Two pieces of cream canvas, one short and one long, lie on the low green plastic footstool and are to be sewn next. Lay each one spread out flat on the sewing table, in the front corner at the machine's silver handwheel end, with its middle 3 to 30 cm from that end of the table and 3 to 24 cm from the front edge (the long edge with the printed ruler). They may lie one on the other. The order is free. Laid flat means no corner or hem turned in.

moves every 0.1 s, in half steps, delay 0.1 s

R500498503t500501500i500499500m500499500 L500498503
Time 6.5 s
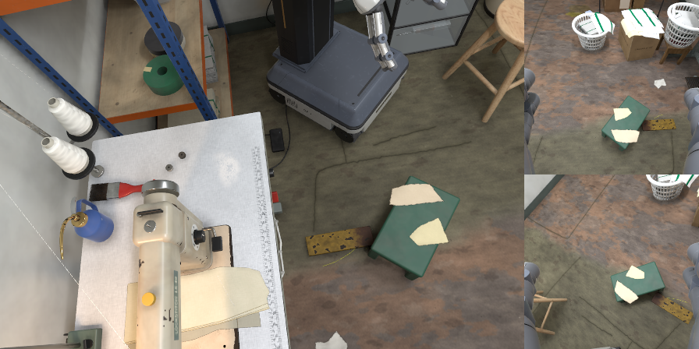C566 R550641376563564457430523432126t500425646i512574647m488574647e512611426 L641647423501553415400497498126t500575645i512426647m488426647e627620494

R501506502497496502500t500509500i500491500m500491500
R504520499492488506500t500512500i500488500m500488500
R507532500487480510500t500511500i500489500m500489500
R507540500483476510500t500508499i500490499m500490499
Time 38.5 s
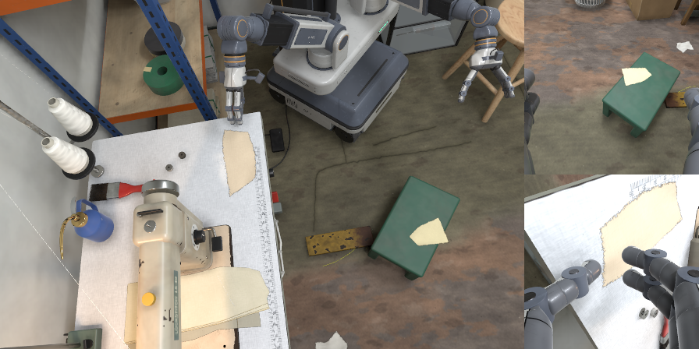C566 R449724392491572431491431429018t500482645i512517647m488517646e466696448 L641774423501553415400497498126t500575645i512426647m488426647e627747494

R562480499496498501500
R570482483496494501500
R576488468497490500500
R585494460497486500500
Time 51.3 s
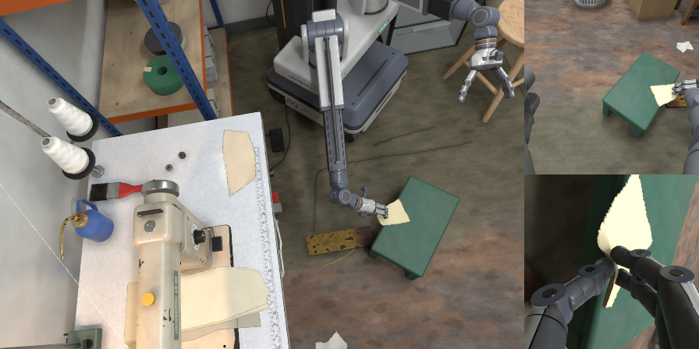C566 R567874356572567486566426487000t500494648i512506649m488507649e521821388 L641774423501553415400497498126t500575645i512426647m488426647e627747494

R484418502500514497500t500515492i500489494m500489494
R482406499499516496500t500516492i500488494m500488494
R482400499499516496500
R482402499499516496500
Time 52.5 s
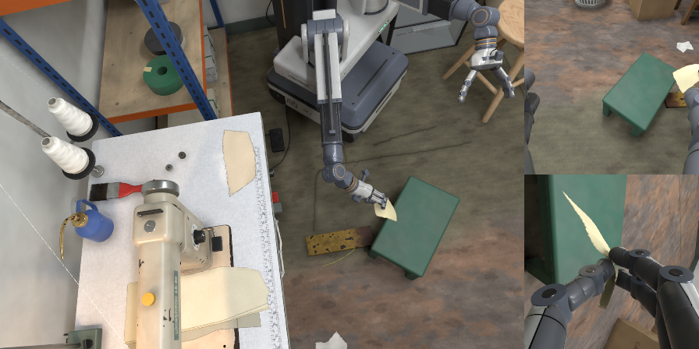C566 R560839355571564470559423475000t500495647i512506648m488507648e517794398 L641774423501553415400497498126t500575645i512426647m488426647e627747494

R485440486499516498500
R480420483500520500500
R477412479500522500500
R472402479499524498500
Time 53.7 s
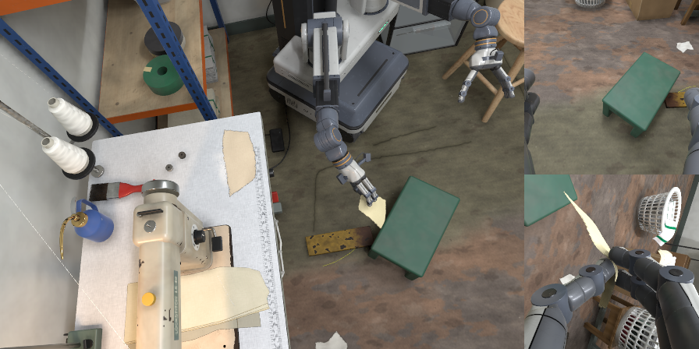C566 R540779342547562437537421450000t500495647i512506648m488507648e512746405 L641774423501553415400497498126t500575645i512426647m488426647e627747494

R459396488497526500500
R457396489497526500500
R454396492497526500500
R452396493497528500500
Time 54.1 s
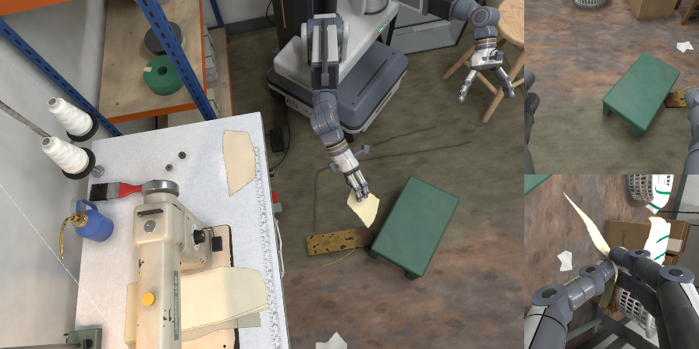C566 R530757339535561429527421445000t500495647i512506648m488507648e510729406 L641774423501553415400497498126t500575645i512426647m488426647e627747494

R452396496497528500500
R452398496497526500500
R449400498497526500500
R443404500497526500500
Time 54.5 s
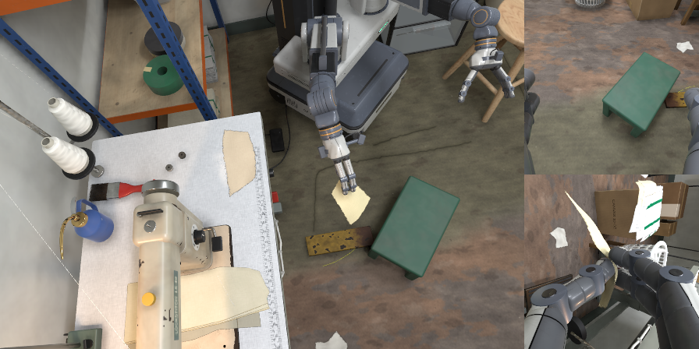C566 R519735337520560422515420442000t500495647i512506648m488507648e508711407 L641774423501553415400497498126t500575645i512426647m488426647e627747494

R435408503499524498500
R428416506500524500500
R419422508498524501500
R413432510498524501500
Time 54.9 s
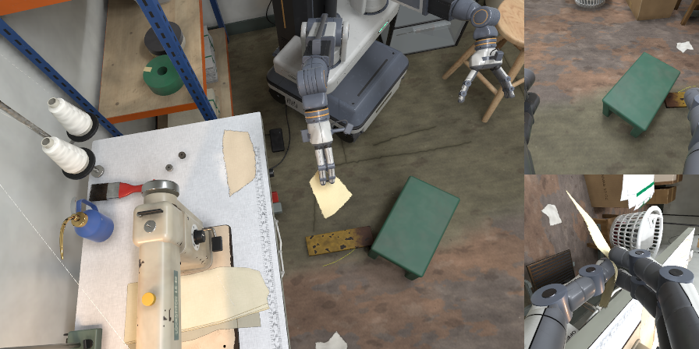C566 R503717338506559420504420441000t500495647i512506648m488507648e502695408 L641774423501553415400497498126t500575645i512426647m488426647e627747494

R407442512498524501500
R400452512498522501500
R398460513497520500500
R395470513500518500500
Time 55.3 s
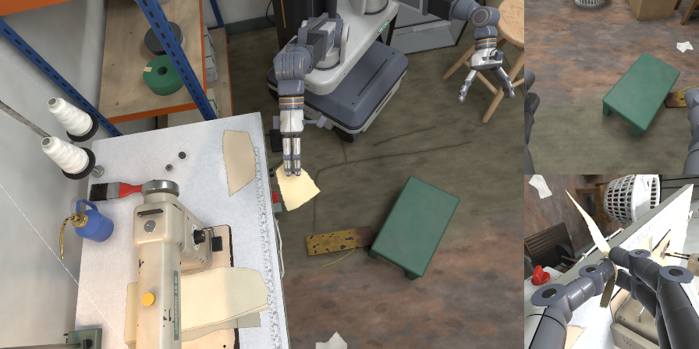C566 R481707340493559419495419442000t500495647i512506648m488507648e491686409 L641774423501553415400497498126t500575645i512426647m488426647e627747494

R392478515500516500500
R391486514498516501500
R391494514498514501500
R392496515500514500500
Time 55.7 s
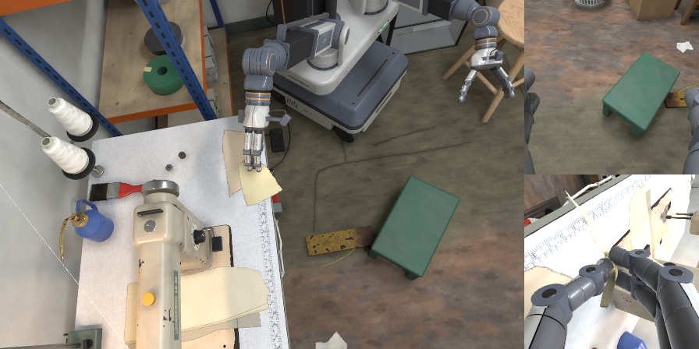C566 R457704343484558420488419443000t500495647i512506648m488507648e475684410 L641774423501553415400497498126t500575645i512426647m488426647e627747494

R392496515500514500500
R399498515500512500500
R404498514498512501500
R409498515500512503500
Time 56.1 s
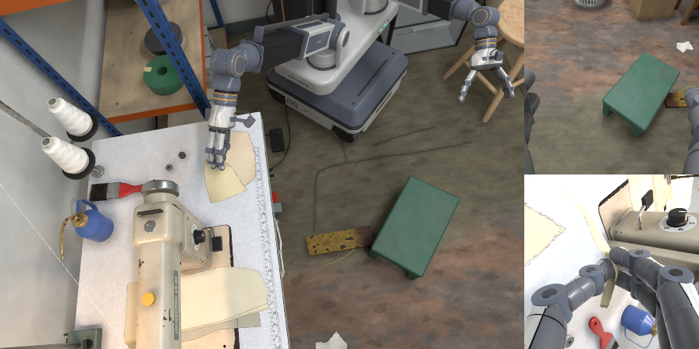C566 R435704346477558422483419444000t500495647i512506648m488507648e459683411 L641774423501553415400497498126t500575645i512426647m488426647e627747494

R416502517501512502500
R434512522504510499500
R453520525506506498500
R477528527506504498500
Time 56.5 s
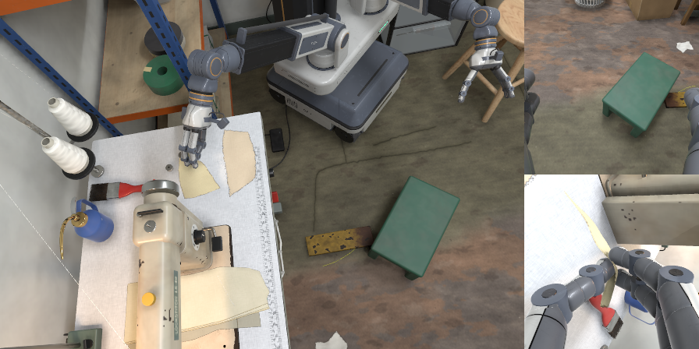C566 R420707350472561426479421443000t500495647i512506648m488507648e449684413 L641774423501553415400497498126t500575645i512426647m488426647e627747494

R497534527508502497500
R509544528512502496500
R510552530514502495500
R510550527514500495500
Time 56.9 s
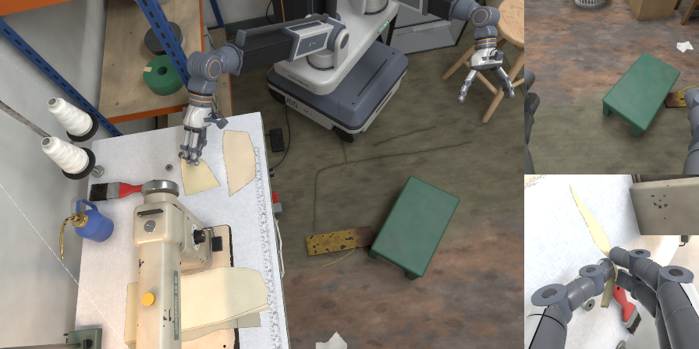C566 R420717356473567431476426438000t500495647i512506648m488507648e449690415 L641774423501553415400497498126t500575645i512426647m488426647e627747494

R508542521511500494500i500489495
R506530515509500496500t500508495i500494496m500493496
R506522511508500497500t500496497i500504498m500503498
R502510506t500488499i500510499m500509499
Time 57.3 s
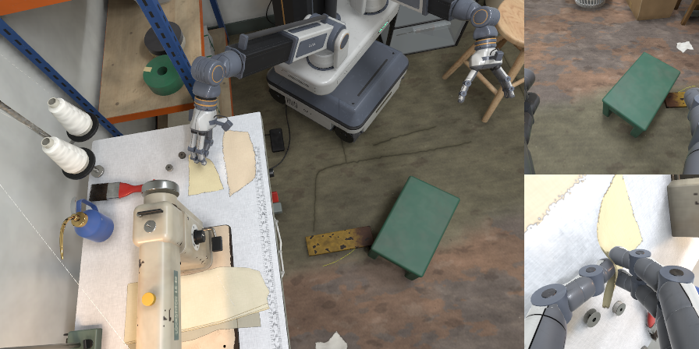C566 R421725360475572436474431433000t500494646i512506647m488507647e449694416 L641774423501553415400497498126t500575645i512426647m488426647e627747494

Rt500487500i500511500m500510500
hold
hold
Rt500499500m500501500
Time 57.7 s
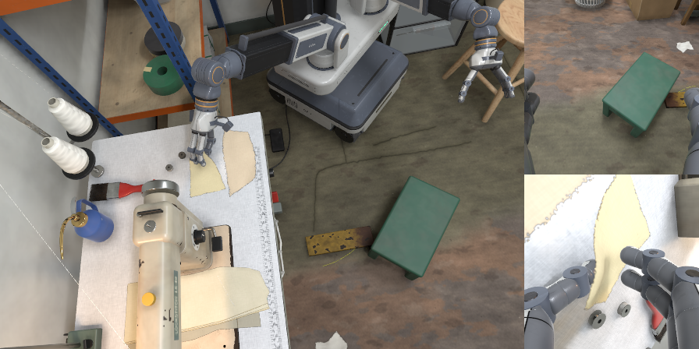C566 R421726360475573436473431432018t500482646i512517647m488517647e449695416 L641774423501553415400497498126t500575645i512426647m488426647e627747494

hold
R507496512
R513494530
R521490549
R527482557
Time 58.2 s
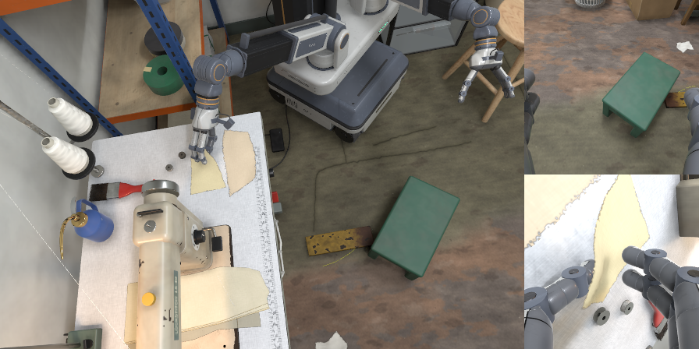C566 R423725364475573436473431432018t500482646i512517647m488517647e452694421 L641774423501553415400497498126t500575645i512426647m488426647e627747494

R533466555497500502500
R537452547494500502500m500501500
R540440540492500503500t500491500i500509500m500509500
R541436535492500503500t500483500i500517500m500517500
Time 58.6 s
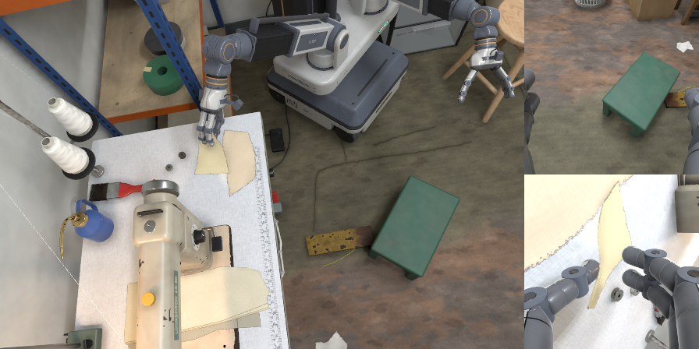C566 R431718375474570434474429435019t500481646i512517647m488517647e459689432 L641774423501553415400497498126t500575645i512426647m488426647e627747494

R536442528494500502500t500476500i500524500m500524500
R528454521496500501500t500479500i500521500m500522500
R518472514
R508486507498500501500t500494499
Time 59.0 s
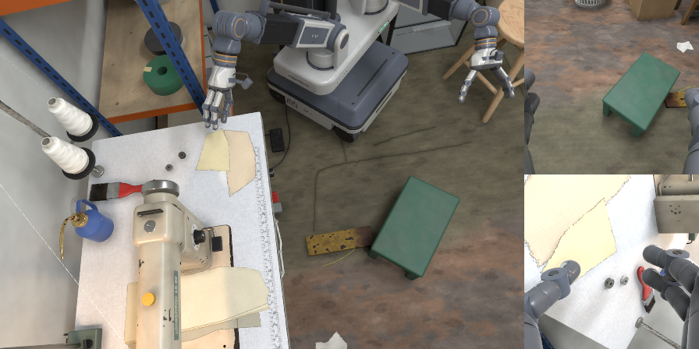C566 R438707380473567431475426438067t500457646i512541647m488541647e465683437 L641774423501553415400497498126t500575645i512426647m488426647e627747494

hold
hold
hold
hold
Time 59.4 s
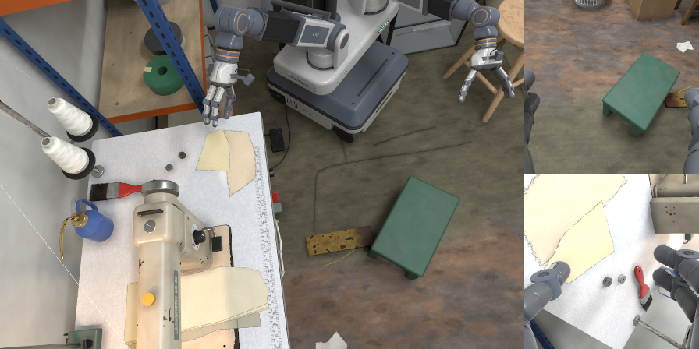C566 R438706381473567431476426438074t500454645i512545647m488545647e465683438 L641774423501553415400497498126t500575645i512426647m488426647e627747494

hold
hold
hold
hold
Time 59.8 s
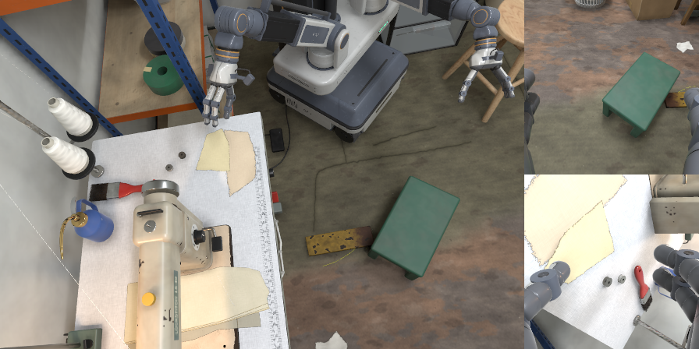C566 R438706381473567431476426438074t500454645i512545647m488546647e465683438 L641774423501553415400497498126t500575645i512426647m488426647e627747494

hold
hold
hold
hold
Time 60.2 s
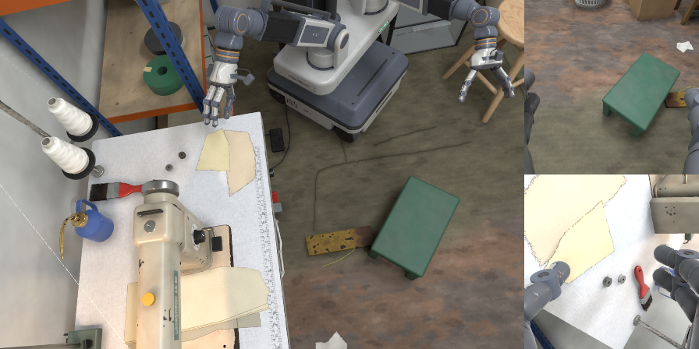C566 R438706381473567431476426438074t500454645i512545647m488546647e465683438 L641774423501553415400497498126t500575645i512426647m488426647e627747494

done
